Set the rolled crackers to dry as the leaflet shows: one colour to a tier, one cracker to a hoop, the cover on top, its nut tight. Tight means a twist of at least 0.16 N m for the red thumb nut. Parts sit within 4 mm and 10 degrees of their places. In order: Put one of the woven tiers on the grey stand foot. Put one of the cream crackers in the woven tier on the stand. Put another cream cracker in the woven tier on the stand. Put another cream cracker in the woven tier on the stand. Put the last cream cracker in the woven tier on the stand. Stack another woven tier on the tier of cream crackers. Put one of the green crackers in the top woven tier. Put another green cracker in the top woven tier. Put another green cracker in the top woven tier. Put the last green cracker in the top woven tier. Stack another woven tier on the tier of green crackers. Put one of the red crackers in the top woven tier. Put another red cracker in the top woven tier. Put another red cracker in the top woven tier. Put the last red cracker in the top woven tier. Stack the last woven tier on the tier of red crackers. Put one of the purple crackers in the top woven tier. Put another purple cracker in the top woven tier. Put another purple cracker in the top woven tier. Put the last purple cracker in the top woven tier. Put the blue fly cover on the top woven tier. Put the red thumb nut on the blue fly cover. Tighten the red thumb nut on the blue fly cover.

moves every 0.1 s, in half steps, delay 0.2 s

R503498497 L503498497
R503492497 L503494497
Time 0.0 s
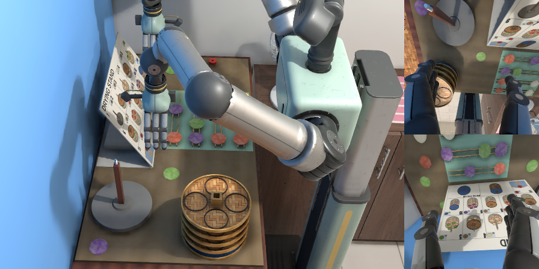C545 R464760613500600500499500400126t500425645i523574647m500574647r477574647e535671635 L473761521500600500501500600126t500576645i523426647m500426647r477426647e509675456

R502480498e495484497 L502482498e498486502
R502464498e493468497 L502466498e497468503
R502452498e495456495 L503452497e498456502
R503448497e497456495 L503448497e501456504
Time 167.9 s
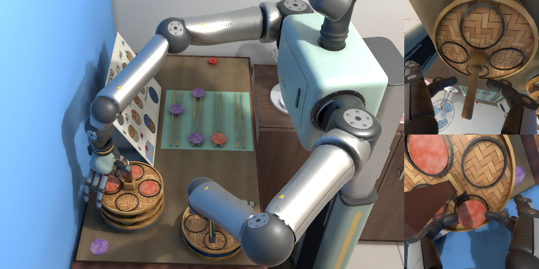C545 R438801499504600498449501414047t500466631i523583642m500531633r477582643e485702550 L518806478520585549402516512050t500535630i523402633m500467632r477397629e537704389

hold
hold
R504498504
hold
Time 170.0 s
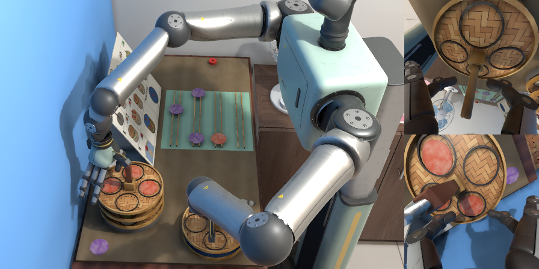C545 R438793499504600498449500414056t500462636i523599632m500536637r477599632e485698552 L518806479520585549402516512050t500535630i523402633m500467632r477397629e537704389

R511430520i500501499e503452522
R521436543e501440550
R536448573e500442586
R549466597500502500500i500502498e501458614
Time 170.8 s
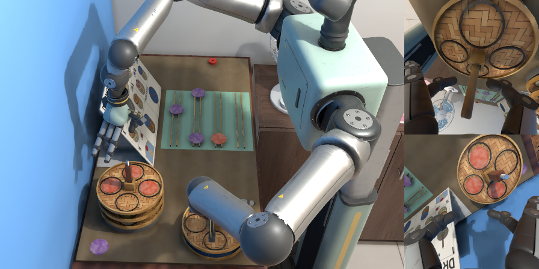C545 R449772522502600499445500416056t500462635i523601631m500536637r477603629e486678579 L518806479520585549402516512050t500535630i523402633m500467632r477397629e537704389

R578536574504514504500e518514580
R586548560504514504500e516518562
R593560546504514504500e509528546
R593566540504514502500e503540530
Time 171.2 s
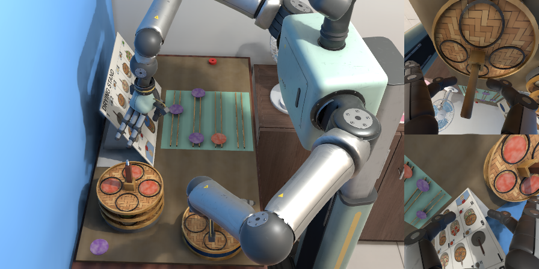C545 R465779540499600501437500422056t500462635i523601631m500536637r477603629e490680602 L518806479520585549402516511050t500535630i523402633m500467632r477397629e537704389

R589564538504514502500e501538522
R587562540502514502500e503538520
R589560546502514504500
R587560554504514504500
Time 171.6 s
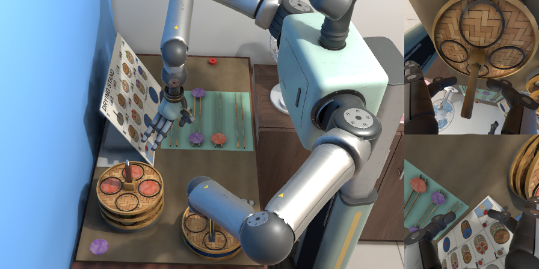C545 R485793549496600504429500430056t500462635i523601631m500536637r477603629e492687611 L518806479520585549402516511050t500535630i523402633m500467632r477397629e536704389

R586560560504514504500e511560532
R582558562502512502500e517558540
R582558566502510502500
R576554562502506502500
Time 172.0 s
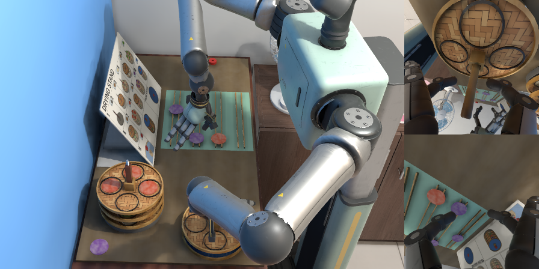C545 R503806560494600506422499438056t500462635i523601631m500536637r477603629e493698617 L518806479520585549402516511050t500535630i523402633m500467632r477397629e536704389

R565550554e539558553
R549544541e545558553
R533536529e543550543
R518524518e531532529
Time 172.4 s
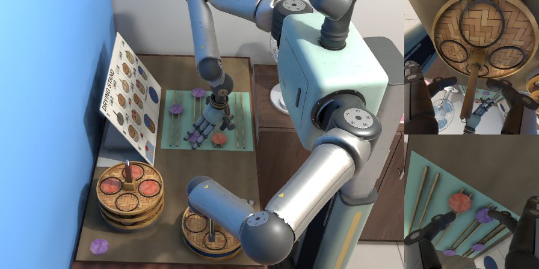C545 R518818573494600508420499441056t500462635i523601631m500536637r477603629e500710627 L518806479520585549402516511050t500535630i523402633m500467632r477397629e536704389

hold
hold
R500498498
hold
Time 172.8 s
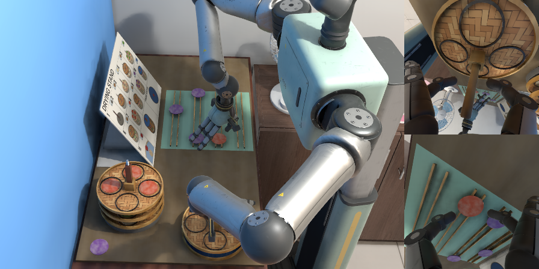C545 R521822576494600508420499440056t500462635i523601631m500536637r477603629e507717634 L518806479520585549402516511050t500535630i523402633m500467632r477397629e536704389

R504506500500502500500
R506520500
R506526500e508524504
R504520502e516526508
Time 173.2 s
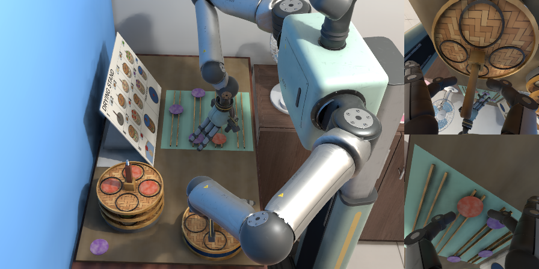C545 R521823576494600508419500441056t500462635i523601631m500536637r477603629e507717633 L518806479520585549402516512050t500535630i523402633m500467632r477397629e536704389

R502512502e512516508
R500506502
R500504502t500503497i500502498m500499498
R502506500t500503499i500501499m500496499r500499501
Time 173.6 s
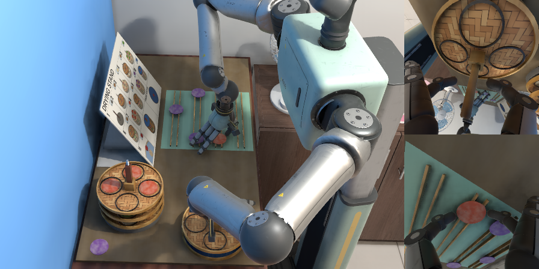C545 R521828576494600508419500441056t500462635i523601631m500536637r477603629e509722634 L518806479520585549402516511050t500535630i523402633m500467632r477397629e536704389

R502506500t500501498i500502498m500499498r500500499
R502504500t500503495m500497495
Rt500501500m500499500r500501499
Rt500502502i500500499m500495501r500499500
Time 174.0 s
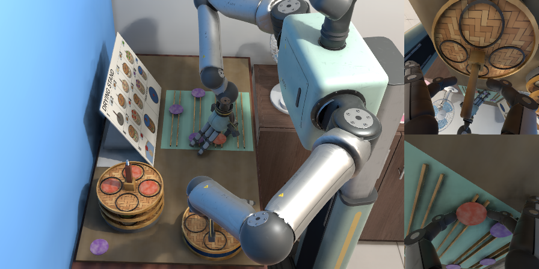C545 R521829576494600508419500441053t500464633i523600632m500534635r477601631e509723635 L518806479520585549402516511050t500535630i523402633m500467632r477397629e536704389

Ri500497503r500497502
Rt500503500i500495504m500493498r500495504
Ri500496503m500495497r500496503
R504500500i500496503r500496503
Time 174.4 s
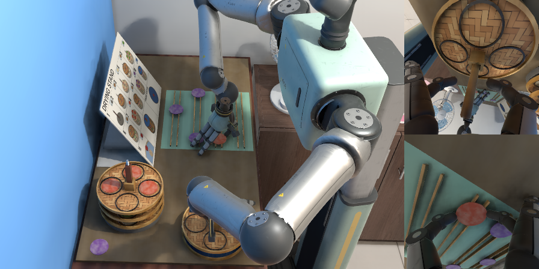C545 R521829576494600508419499441051t500464634i523597634m500533635r477597634e509723635 L518806479520585549402516511050t500535630i523402633m500467632r477397629e536704389

Ri500496503r500496503
Rt500504498i500496503
R502494498
R498482492i500499500
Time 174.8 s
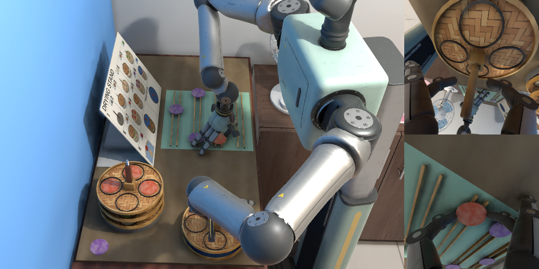C545 R521829576493599507419499441050t500465633i523592638m500533633r477595636e509723635 L518806479520585549402516511050t500535630i523402633m500467632r477397629e536704389

R491466476
R481454455
R472446433502496500500i500496502r500501499e428474418
R466442415500492500500i500494504e417444390
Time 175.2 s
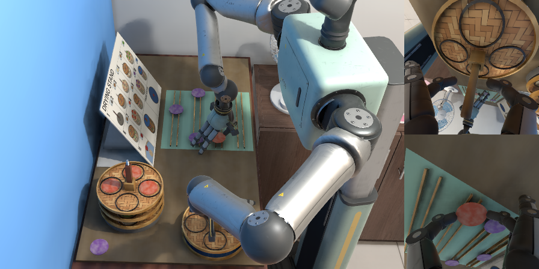C545 R520824572494600507419499441050t500465632i523590639m500533633r477590639e507721632 L518806479520585549402516511050t500535630i523402633m500467632r477397629e536704389

R461440401500492498500e419420374
R463440401502492498500i500495502e437418380
R465438401500492498500i500498501e457418387 Le498498500
R467438401e473428405
